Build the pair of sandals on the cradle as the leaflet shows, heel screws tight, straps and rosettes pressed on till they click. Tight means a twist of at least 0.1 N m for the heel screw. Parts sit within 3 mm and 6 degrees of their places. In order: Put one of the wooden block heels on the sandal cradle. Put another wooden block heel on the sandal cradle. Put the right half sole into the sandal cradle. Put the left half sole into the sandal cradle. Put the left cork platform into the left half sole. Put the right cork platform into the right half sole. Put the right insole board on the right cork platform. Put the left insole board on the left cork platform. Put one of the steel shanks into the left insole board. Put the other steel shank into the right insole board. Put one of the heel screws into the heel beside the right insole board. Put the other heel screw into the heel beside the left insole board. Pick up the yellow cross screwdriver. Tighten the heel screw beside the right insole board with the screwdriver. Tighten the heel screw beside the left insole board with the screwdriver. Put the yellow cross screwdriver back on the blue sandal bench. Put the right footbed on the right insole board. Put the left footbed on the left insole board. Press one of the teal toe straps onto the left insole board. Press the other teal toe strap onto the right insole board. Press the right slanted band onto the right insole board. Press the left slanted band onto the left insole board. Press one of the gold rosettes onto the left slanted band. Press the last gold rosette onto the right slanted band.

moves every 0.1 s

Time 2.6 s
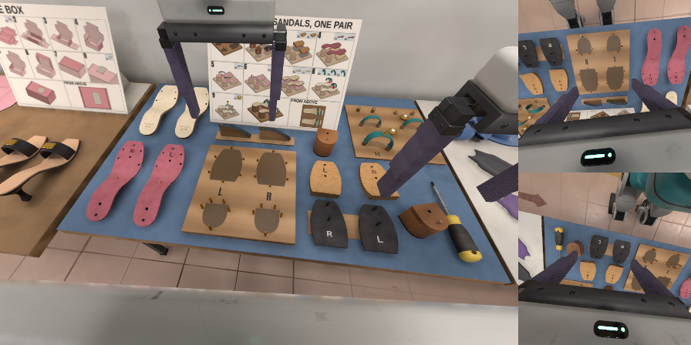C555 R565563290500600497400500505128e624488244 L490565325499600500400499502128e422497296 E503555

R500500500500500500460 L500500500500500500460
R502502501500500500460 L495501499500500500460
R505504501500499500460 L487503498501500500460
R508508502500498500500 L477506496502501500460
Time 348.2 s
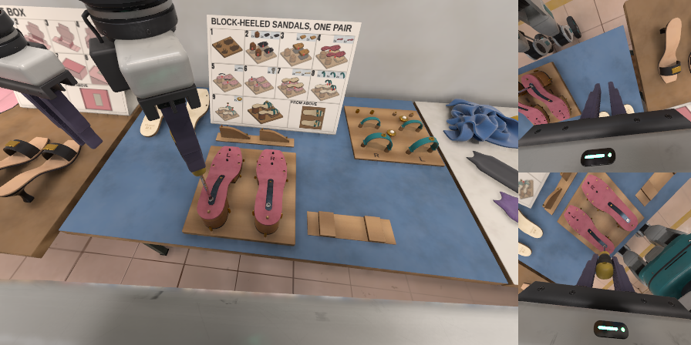C555 R475563303502600501545500411032e548480281 L415580321499600500404499528019e374522263 E503555

R500498500
hold
hold
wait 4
R500500500500497500500
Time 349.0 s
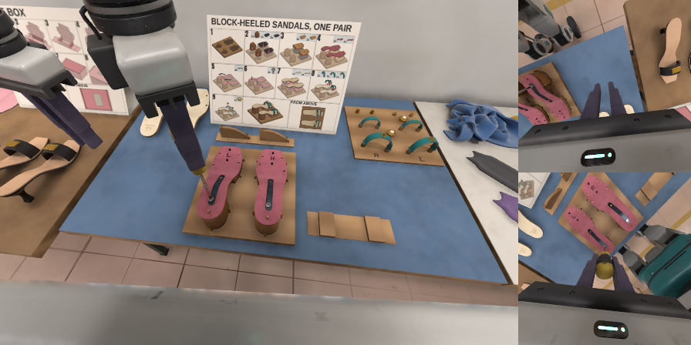C555 R475563303502600501545500411032e548480281 L415580321499600500404499528019e374522263 E503555

R500500500500481500500
R500499500500464500500
R500500499500457500500
R500500499500455500500
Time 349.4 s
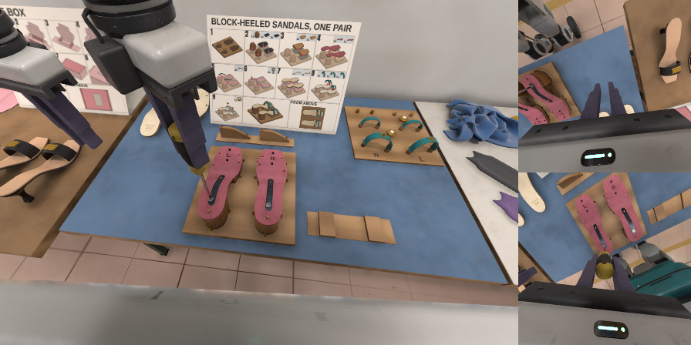C555 R475563302501600502579500439032e549484284 L415580321499600500404499528019e374522263 E503555

R500500500500455500500
R499500500500455500500
R500500500500455500500
R500500500500455500500
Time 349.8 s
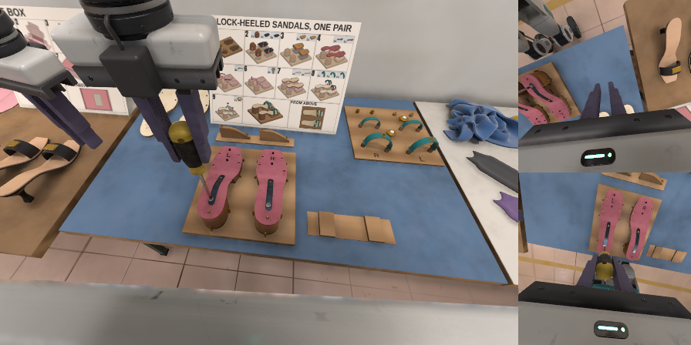C555 R476563301500600502600500504032e551489289 L415580321499600500404499528019e374522263 E503555

R500500500500456500500
R500500500500456500500
R500500499500455500500
R500500500499455500500
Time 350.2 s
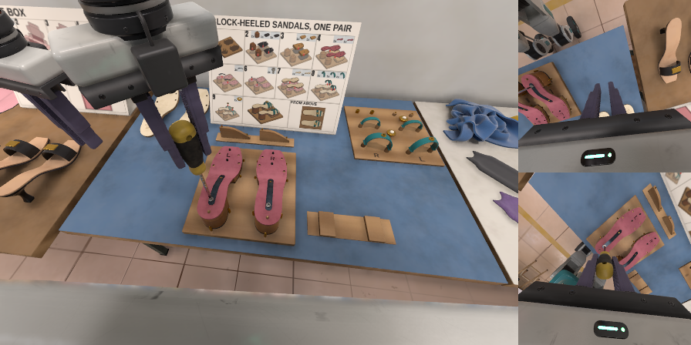C555 R477563301499600502576500565032e551495293 L415580321499600500404499528019e374522263 E503555

R501500501499455500500e500509505
R500500500500455500500
R499500500500455500500
R500500500500455500500
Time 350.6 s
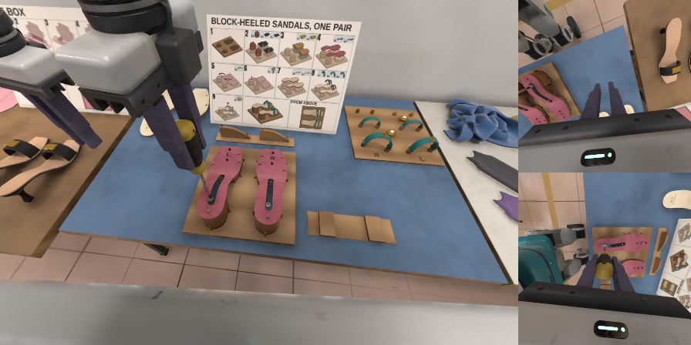C555 R478562302498600500517500598032e551499296 L415579321499600500404499528019e374522263 E503555

R500500499500455500500
R500500500500455500500
R500500500500455500500
R500500499500455500500
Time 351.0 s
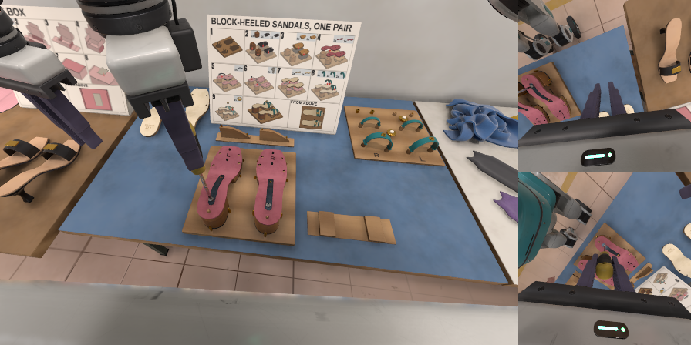C555 R479562303498600499451500587032e551503298 L415579321499600500404499528019e374522263 E503555

R501500500500455500500
R501500500500455500500
R500500500500455500500
R499500500500455499500
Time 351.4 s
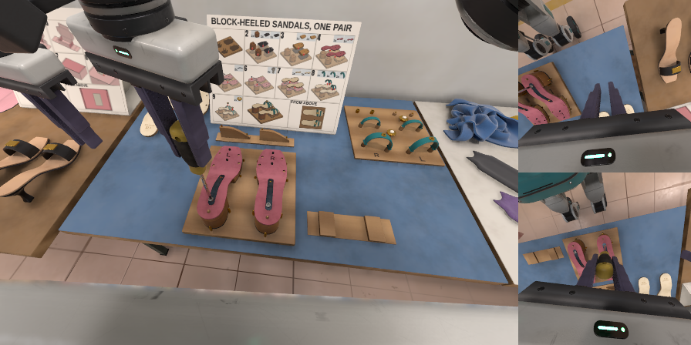C555 R479562304499600498407500537032e551508300 L415580321499600500404499528019e374522263 E503555

R499500500500455499500
R500500500500455500500e501498500
R501499500500455500500e503493498
R500499500500458500500
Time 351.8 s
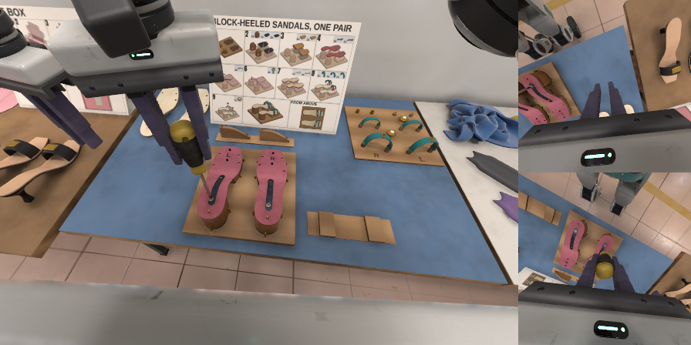C555 R478562304501600498405500470032e551508300 L415580321499600500404499528019e374522263 E503555

R500500500500474500500
R500500500500491500500
hold
hold
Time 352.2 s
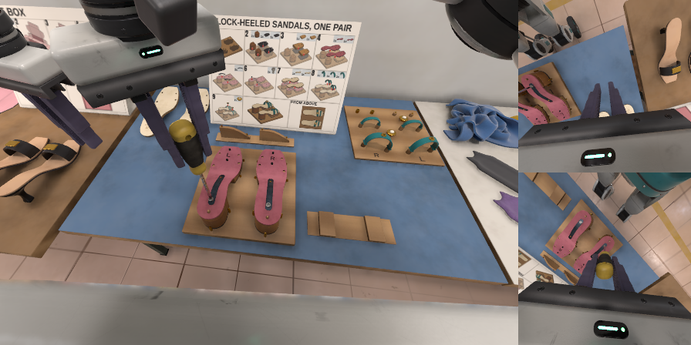C555 R477562304501600498414500449032e551509300 L415580321499600500404499528019e374522263 E503555

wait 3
R499500500
hold
R499500501
hold
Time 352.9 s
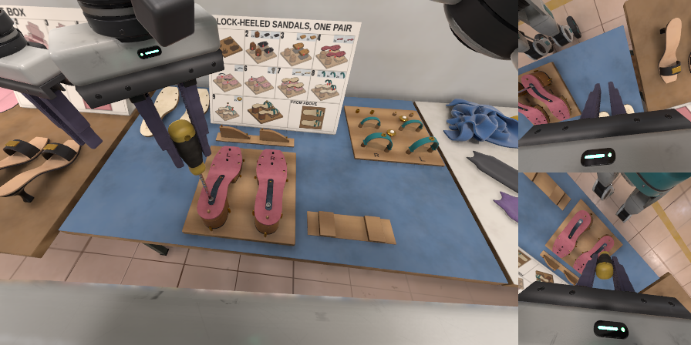C555 R477562305501600499414500449032e551509300 L415580321499600500404499528019e374522263 E503555

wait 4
R500500500
R500501500
R500502500
R501503500
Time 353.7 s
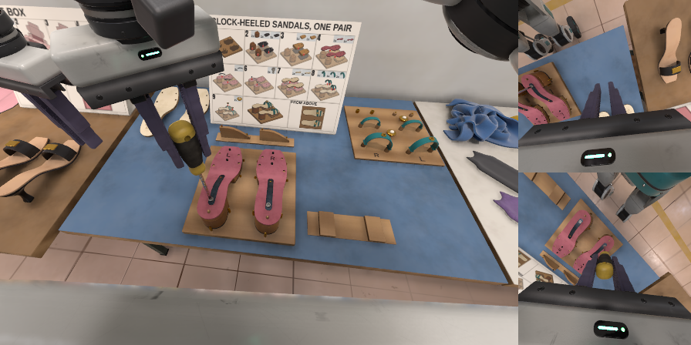C555 R477563305501600498414500449032e551509300 L415580321499600500404499528019e374522263 E503555

R501503500
R500502500
R500503500
hold
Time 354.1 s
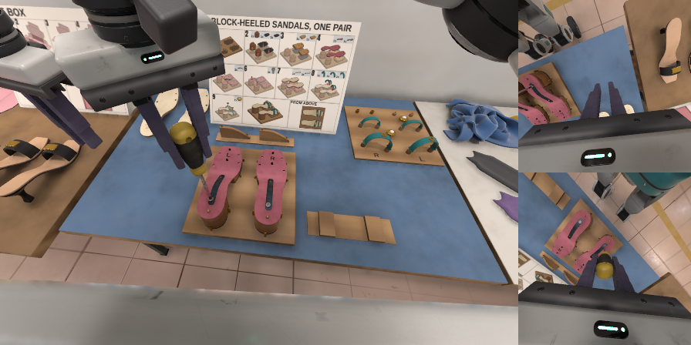C555 R477564305501600499414500449032e551510300 L415580321499600500404499528019e374522263 E503555

hold
R500502500
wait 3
R500503500
R500504500
hold
R500504500500506500500
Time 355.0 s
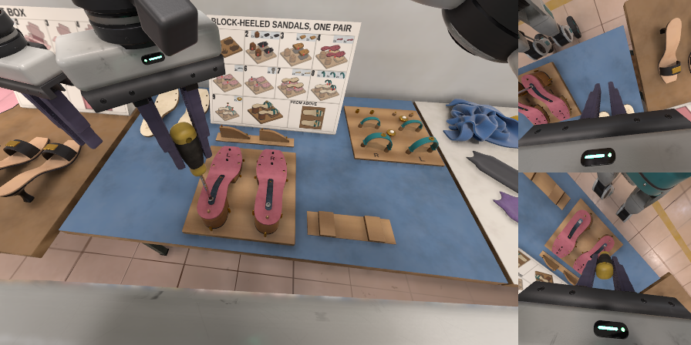C555 R477564305501600499414500450032e551510301 L415580321499600500404499528019e373522263 E503555

R500504501499518500500
R500504501499526500500
R500504500500528500500
R500504500500529500500
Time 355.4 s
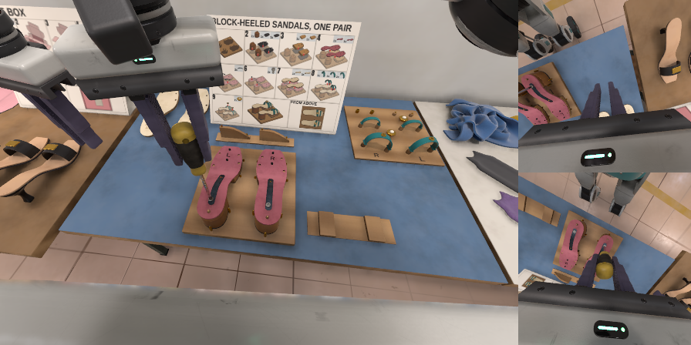C555 R478564305500600498401500485032e551508300 L415580321499600500404499528019e374522263 E503555

R500504500500529500500
R500504500500529500500
R500504500500529500500
R500504500500529500500
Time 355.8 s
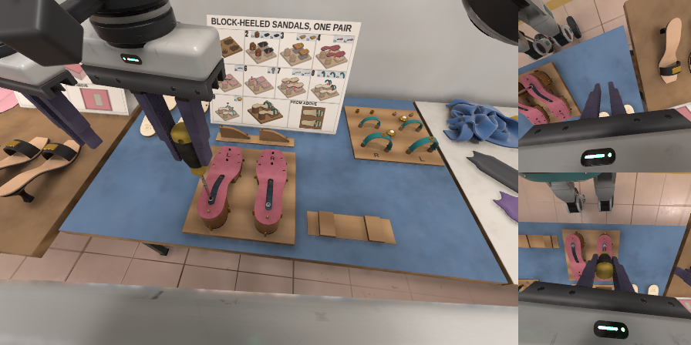C555 R478564304499600498404500528032e551506299 L415580321499600500404499528019e374522263 E503555

R500504500500529500500
R500504500500529500500
R500504500500529500500
R500504500500529500500
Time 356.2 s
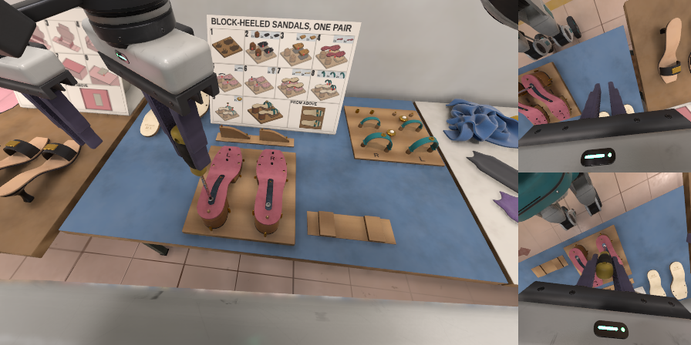C555 R479564303498600499425500566032e551504298 L415580321499600500404499528019e374522263 E503555

R500504500500529500500
R500504500500529500500
R498504500500529499500
R498504500500529499500
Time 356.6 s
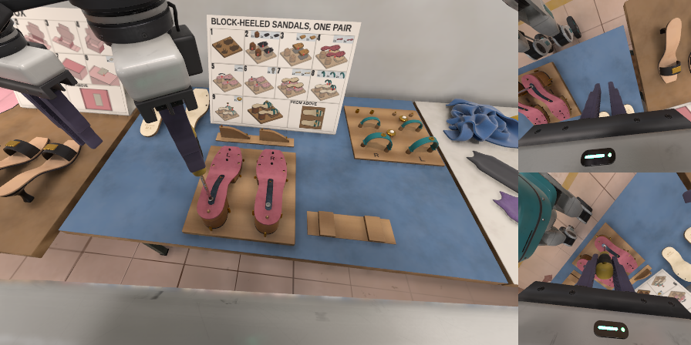C555 R478564303499600499460500592032e551502297 L415580321499600500404499528019e373522263 E503555

R500504500500529500500
R501504500500529501500
R501504500500529501500
R500504500500529500500
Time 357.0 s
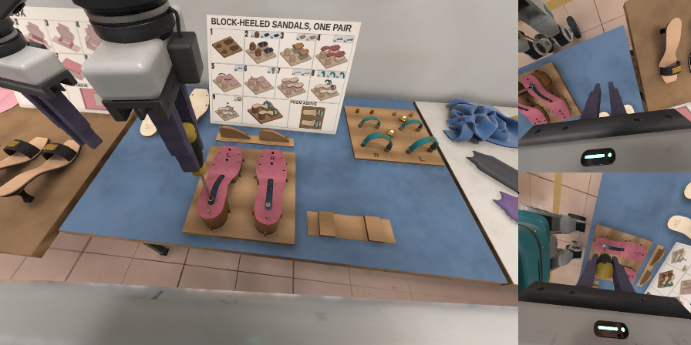C555 R479564302498600500502500600032e551499296 L415580321499600500404499528019e373522263 E503555

R500504500500529500500
R500505500500529500500
R500504500500529500500
R498504500500529499500
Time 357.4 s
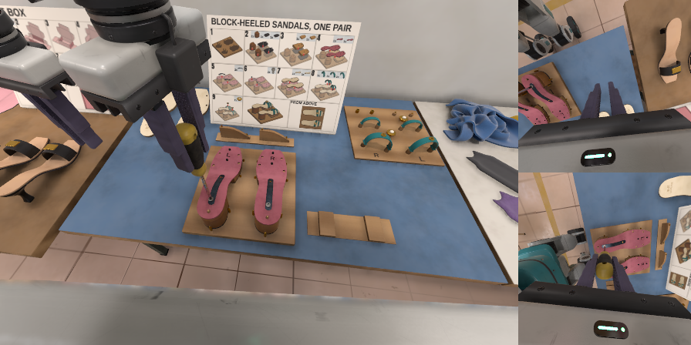C555 R478564301498600501544500590032e551497295 L415580321499600500404499528019e373522263 E503555

R499504500500529499500
R500504500500529500500
R500505500500529500500
R500504500500529500500
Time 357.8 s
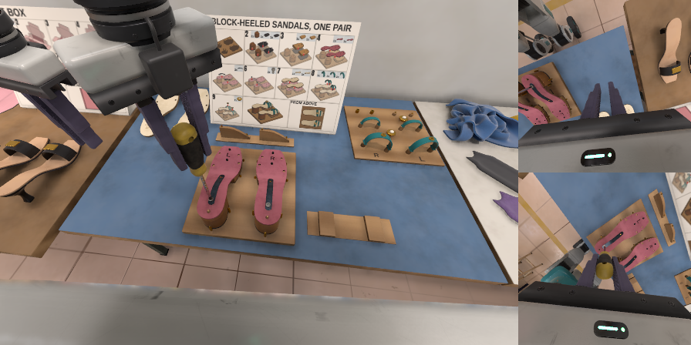C555 R477564301499600501578500563032e551494293 L415580321499600500404499528019e373522263 E503555

R500504500500529500500
R500505500500529500500
R500504500500529500500
R500504498501529500500
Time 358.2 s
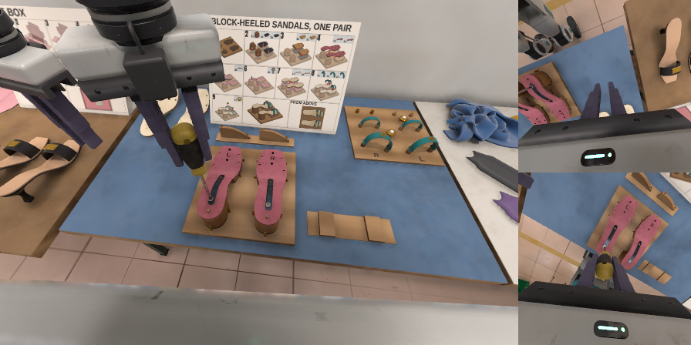C555 R476564301499600502597500524032e551491291 L415580321499600500404499528019e373522263 E503555

R500504500500529500500
R500505500500528500500
R499504500500529499500
R499504500500529499500
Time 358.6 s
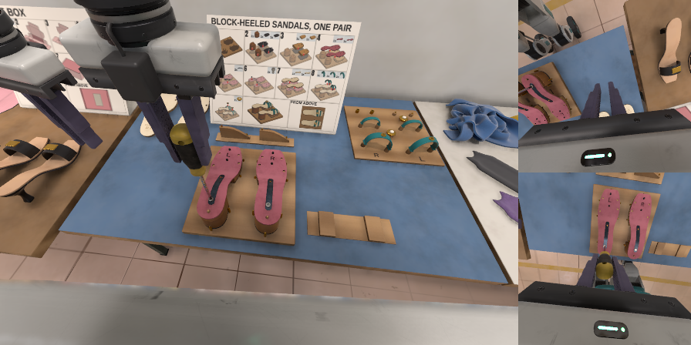C555 R475564302500600502598500481032e550488288 L415580321499600500404499528019e373522263 E503555

R500505500500529500500
R500504500500529500500
R500504500500529500500
R501505500500529500500
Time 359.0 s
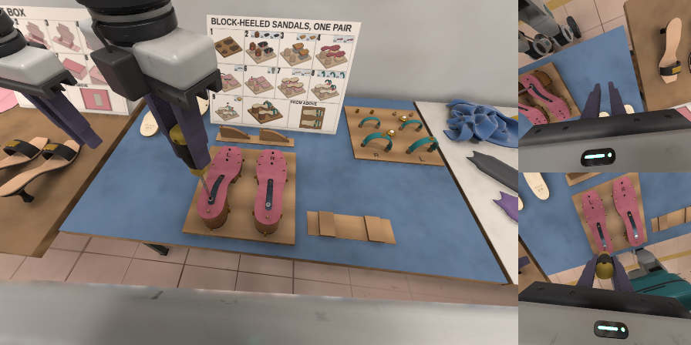C555 R475564302501600502581500442032e549485285 L415580321499600500404499528019e374522263 E503555

R501505500500529500500
R499504500500529499500
R499504499500529499500
R499502499500521499500
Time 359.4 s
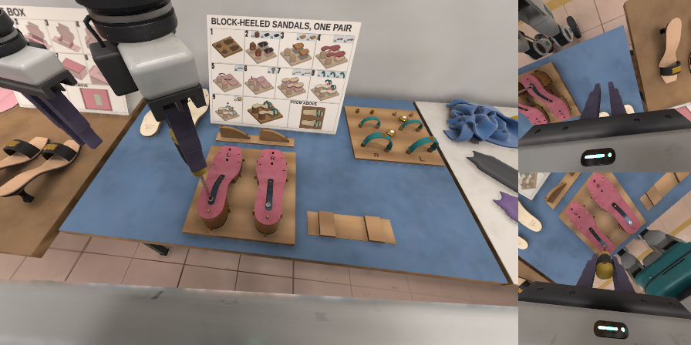C555 R475564303502600501550500414032e548481282 L415580321499600500404499528019e374522263 E503555

R501499499500508500500
R501499499500499500500
R500499499500496500500
R501499499500496500500
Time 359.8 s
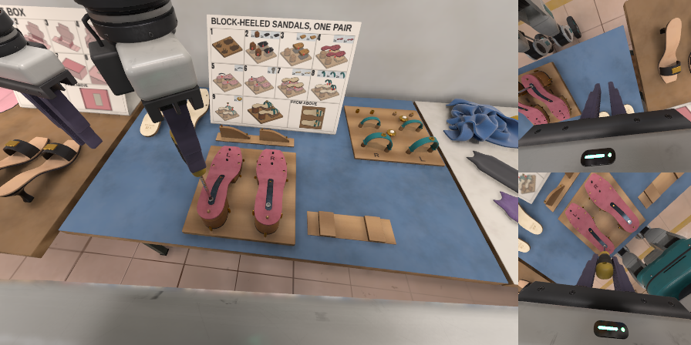C555 R475564303501600502551501414032e548481281 L415580321499600500404499528019e374522263 E503555

R501498500
R500497500
hold
R500499499
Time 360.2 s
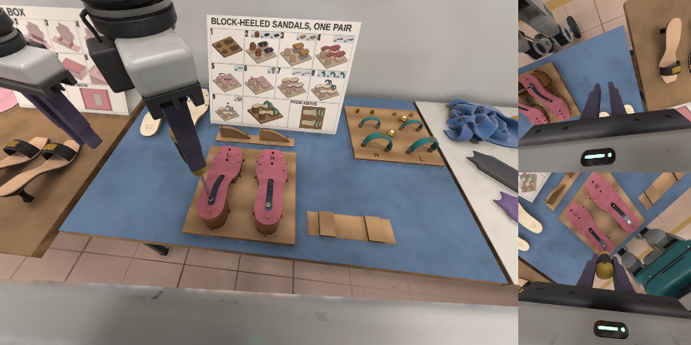C555 R475563303501600501552500414032e548481281 L415580321499600500404499528019e374522263 E503555

R500499500
R500499500
hold
hold
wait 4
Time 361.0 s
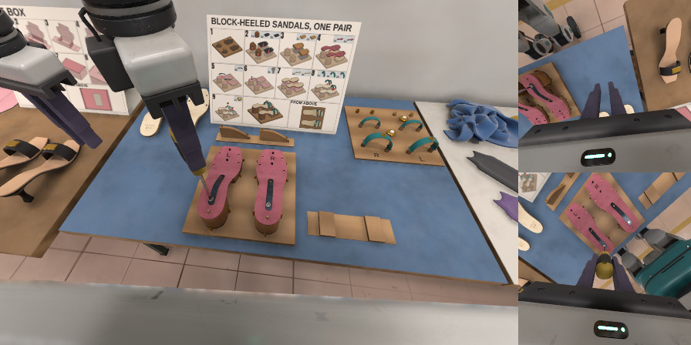C555 R475563303501600501552501414032e548480281 L415580321499600500404499528019e374522263 E503555

R500500500500490500500
R499500500500472499500
R500500501500459500500
R500500500500455500500
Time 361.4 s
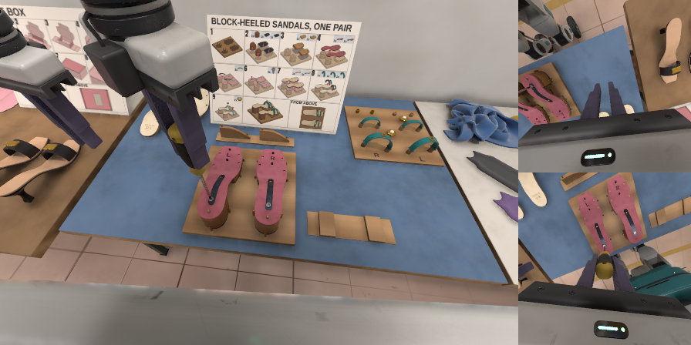C555 R475563302501600502584500445032e549483284 L415580321499600500404499528019e374522263 E503555

R500499500500455500500
R500499500500456500500
R500500500500456500500
R501501500500455500500
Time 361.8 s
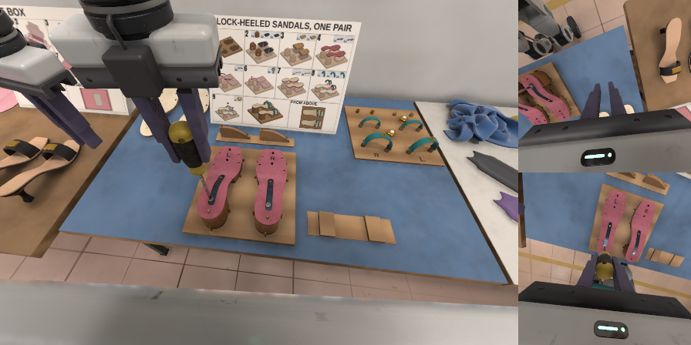C555 R476563301500600502599500510032e551489289 L415580321499600500404499528019e374522263 E503555

R500500500500455500500
R500500500500455500500
R500500500500455500500
R500500500500455500500
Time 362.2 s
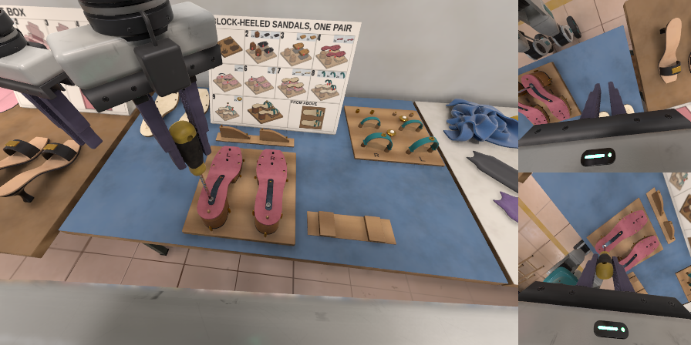C555 R477563301498600502571500571032e551495293 L415580321499600500404499528019e374522263 E503555

R500500500500455500500e499509505
R500500500500455500500
R500500501499455500500
R501500500500455500500
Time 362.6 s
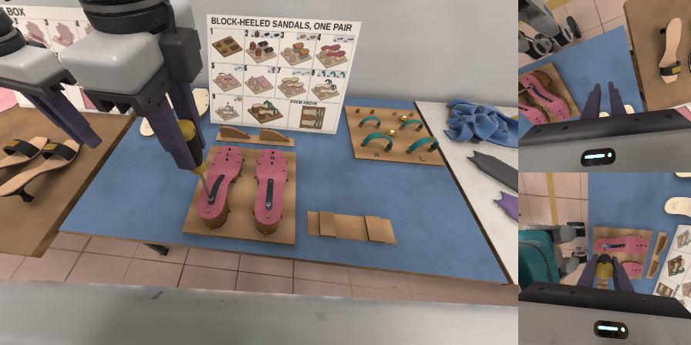C555 R479562302498600500510501599032e551499296 L415579321499600500404499528019e374522263 E503555

R500500499500455500500
R500500500500455500500
R499500500500455499500
R500500500500455500500
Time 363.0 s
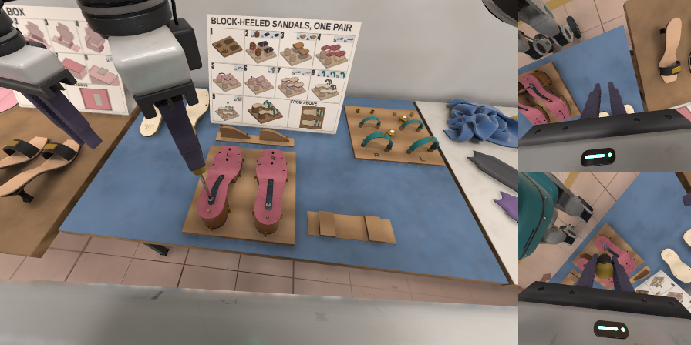C555 R479562302499600499445500583032e551504298 L415579321499600500404499528019e374522263 E503555

R500500500500455500500
R501500501500456500500
R500500500500455500500
R500500500500455500500e499505502
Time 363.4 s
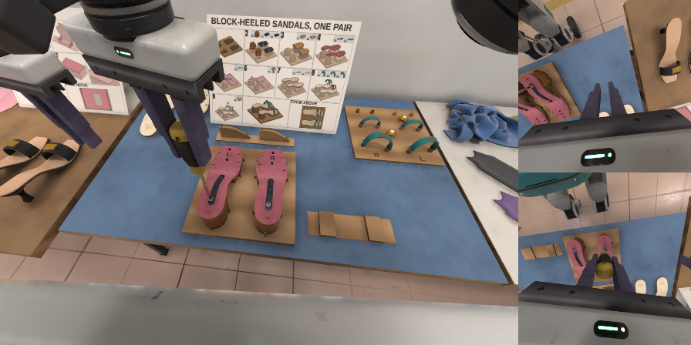C555 R479562304499600498405500530032e551508300 L415579321499600500404499528019e374522263 E503555

R499499500500455499500
R499499500500455499500e499500500
R500500499500455500500e502496499
R500500500500455500500
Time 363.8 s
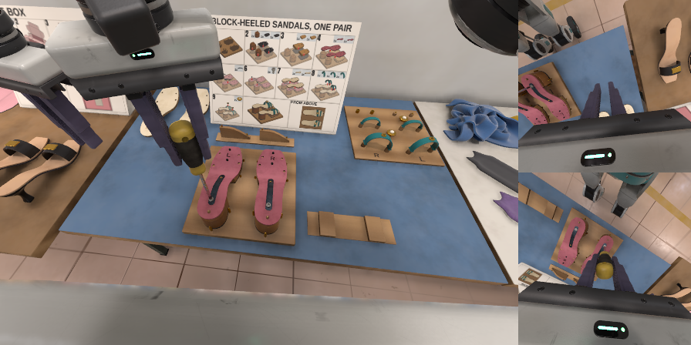C555 R478563304501600498407500463032e551508300 L415580321499600500404499528019e374522263 E503555

R500500500500465500500
R500500500500483500500
hold
hold
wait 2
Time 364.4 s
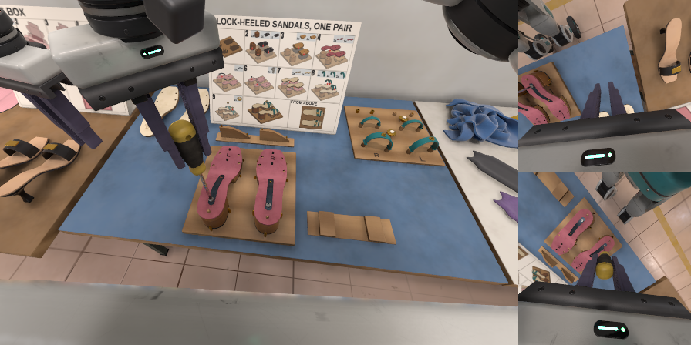C555 R477563305502600499418501443032e551509300 L415579321499600500404499528019e374522263 E503555

hold
R499499500
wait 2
R500500501
hold
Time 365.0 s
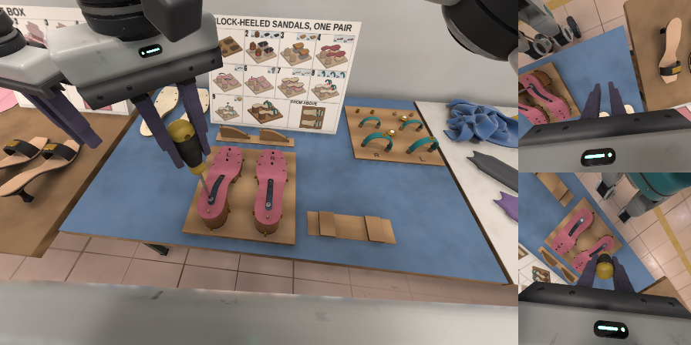C555 R477562305502600499418501443032e551509300 L415579321499600500404499528019e374522263 E503555

R500500500
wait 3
R500501500
hold
R500502500
